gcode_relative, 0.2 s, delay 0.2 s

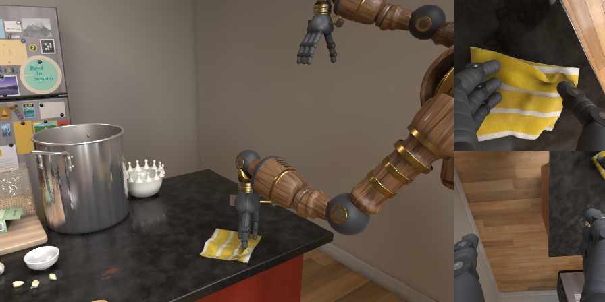R 666 15 1461, 0 0 -100, 0 100 0, 126, tips 0 -75 145, 23 74 147, 0 74 147, -23 74 147. L 543 422 944, -17 15 -98, -71 66 22, 70, tips 0 45 145, 23 -43 146, 0 -43 147, -23 -43 147. Camera -248 1031 1514, 79 -54 -28, -56 -83 0

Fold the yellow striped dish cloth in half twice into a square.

T2 G91 G1 X-1.4 Y0.8 Z-2.5 A-1.9 B-2.5 C0.5 S70.3
